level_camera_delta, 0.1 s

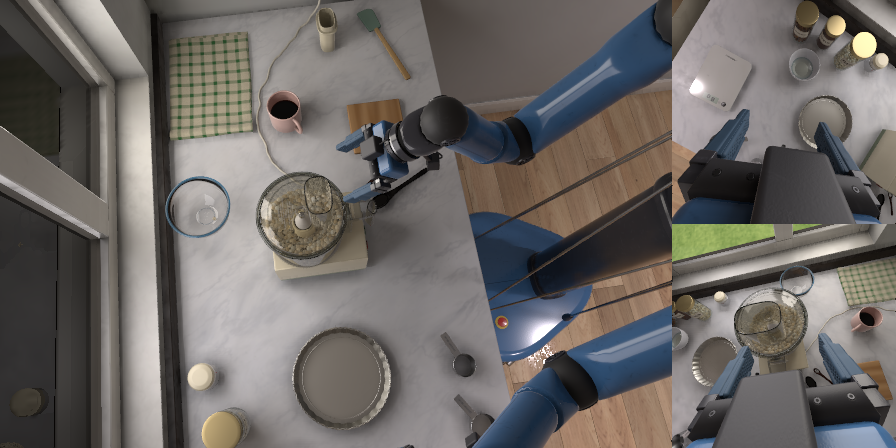R 21 880 361, -66 75 -8, -13 0 99, 94. L 108 930 -188, -37 91 -21, -50 0 87, 94. Camera 1264, 0 96 28, 100 0 0

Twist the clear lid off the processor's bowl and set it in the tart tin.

R493490470499499506500 L500500500
